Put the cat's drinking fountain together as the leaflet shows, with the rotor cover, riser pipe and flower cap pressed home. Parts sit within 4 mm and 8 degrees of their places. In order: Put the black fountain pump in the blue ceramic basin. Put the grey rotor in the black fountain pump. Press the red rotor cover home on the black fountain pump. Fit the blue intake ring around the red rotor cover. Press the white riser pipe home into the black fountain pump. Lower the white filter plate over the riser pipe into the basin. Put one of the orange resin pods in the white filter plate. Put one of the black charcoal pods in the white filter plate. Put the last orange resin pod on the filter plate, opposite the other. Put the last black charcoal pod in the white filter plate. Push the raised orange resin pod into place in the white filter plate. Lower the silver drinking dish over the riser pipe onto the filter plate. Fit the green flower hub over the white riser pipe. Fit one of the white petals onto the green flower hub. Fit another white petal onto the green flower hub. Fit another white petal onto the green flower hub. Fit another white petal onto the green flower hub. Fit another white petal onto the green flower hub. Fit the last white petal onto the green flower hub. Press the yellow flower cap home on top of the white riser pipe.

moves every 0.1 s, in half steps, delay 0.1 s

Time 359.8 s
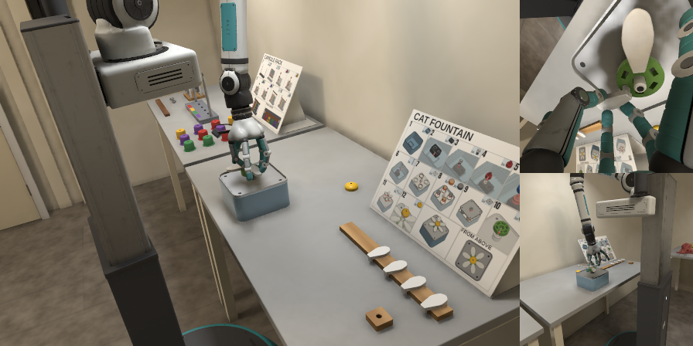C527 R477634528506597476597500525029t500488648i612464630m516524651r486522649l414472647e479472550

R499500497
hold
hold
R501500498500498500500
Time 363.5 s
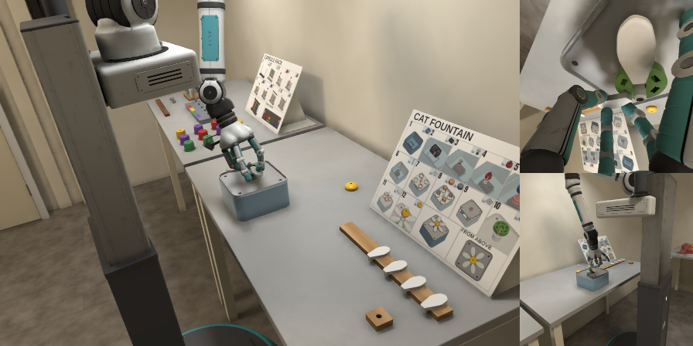C527 R476636529533590473592475530027t500487645i612464630m518527651r489515645l414472647e465479564

Rt500496500m502502500r498502500
Rt500496500m503502500r498502500
Rt500496500r498502500
Rt500496500m502502500r498502500
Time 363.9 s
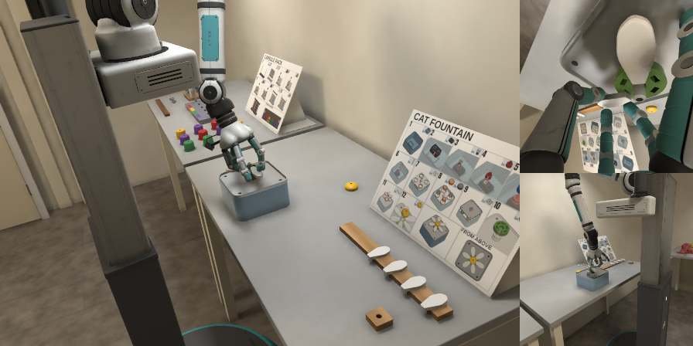C527 R476636529533590473592475530034t500483645i612464630m520530651r487518645l414472647e465479564

Rt500495500m502502500r498503500
Rt500495500m502502499r498503500
Rt500494501m502502500r498503501
Rt500493501m502502499r497504501
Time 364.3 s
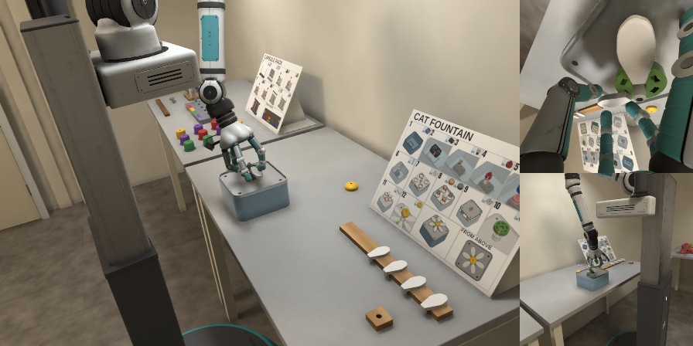C527 R476636529533590473592475530042t500477645i612464630m523532651r485520645l414472647e465479564

R499498497
R499492497m501502500
R499486497m500500499r498503500
R501480496504498506500
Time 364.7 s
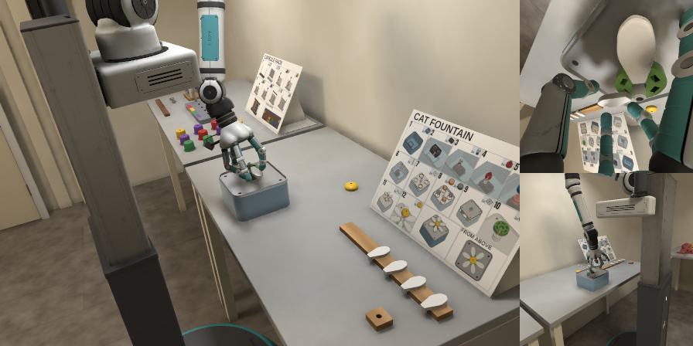C527 R476635529533590473592475530051t500470646i612464630m525534650r483524646l414472647e465479564

R504474493509494511500
R509468486514490521500m499499499
R514468482518484529500
R523472474518478529500m499499499
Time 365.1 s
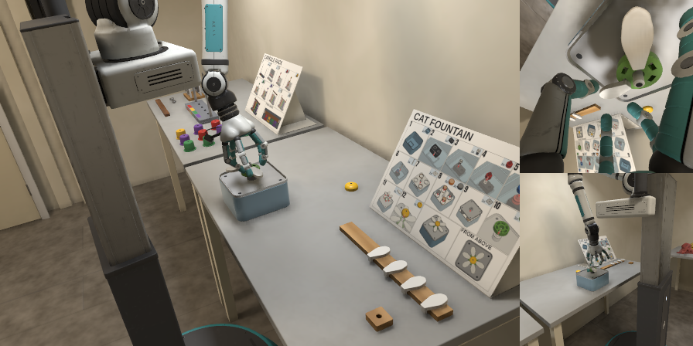C527 R477630528526595480593482532053t500470646i612464630m524533649r481526646l414472647e472471555

R528478467517472526500m499499499
R533484462515466524500m499499499
R539488458512464521500m499499499
R548494450508462515500m499499499
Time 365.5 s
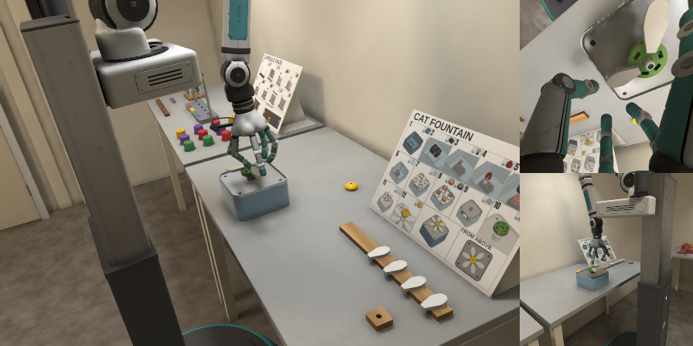C527 R483625521506600497585497553051t500470646i612464630m522531648r481526646l414472647e491461526

R553500446503458509500m499499499
R555506440501458504500
R556508438500458500500
R556508436500458500500
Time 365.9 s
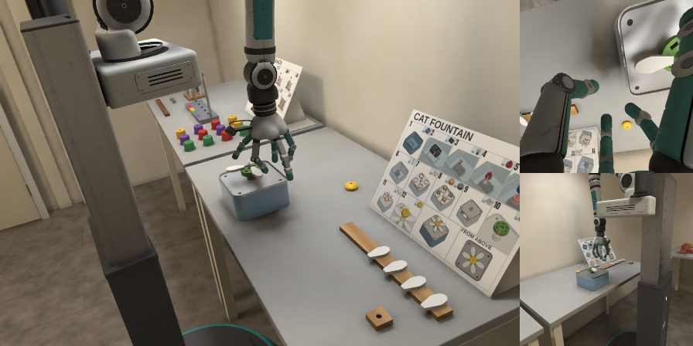C527 R494625511500600500568500573050t500470646i612464630m521530647r481526646l414472647e497461511

R558508437500458500500
R556510438498458499500
R555510440498458499500
R554510442499460497500
